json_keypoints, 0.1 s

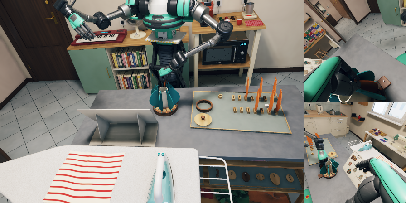R 533 -213 1339, -34 26 -90, 59 81 1, 96, tips 15 -12 123, 21 106 124, 4 106 125, -13 107 122, -28 104 102. L 387 171 969, -2 -6 -100, -19 98 -5, 0, tips 15 -39 125, 16 -54 126, 7 -44 67, -10 -41 60, -21 -40 54. Base. Camera 1414 710 1764, -65 -42 -63, -45 88 -13
{"right": {"points": [573.9, -243.9, 1447.0, 499.0, -259.7, 1338.0, 567.5, -166.1, 1339.0], "thumb": [15.0, -12.0, 123.1], "index": [21.1, 105.7, 124.2], "middle": [4.0, 106.2, 125.3], "ring": [-12.5, 106.7, 121.6], "little": [-28.1, 104.4, 102.2]}, "left": {"points": [388.5, 178.3, 1088.7, 384.6, 181.1, 968.4, 388.4, 161.5, 969.5], "thumb": [15.0, -39.2, 124.6], "index": [16.2, -53.9, 126.0], "middle": [6.5, -43.6, 66.7], "ring": [-9.6, -40.9, 59.8], "little": [-21.3, -40.4, 53.7]}, "base": [0.0, 0.0, 0.000]}

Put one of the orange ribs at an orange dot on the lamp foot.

{"right": {"points": [573.8, -243.9, 1447.1, 498.9, -259.7, 1338.0, 567.3, -166.1, 1339.1], "thumb": [14.9, -11.9, 123.1], "index": [21.1, 105.6, 124.2], "middle": [3.9, 106.2, 125.3], "ring": [-12.6, 106.7, 121.6]}, "left": {"points": [388.6, 178.3, 1087.9, 384.8, 181.1, 967.6, 388.6, 161.5, 968.7], "thumb": [15.9, -45.3, 122.7], "index": [17.3, -47.1, 123.9], "middle": [6.5, -43.6, 66.6], "ring": [-9.7, -41.1, 59.7], "little": [-20.9, -40.4, 53.6]}, "base": [0.0, -0.1, 0.000]}
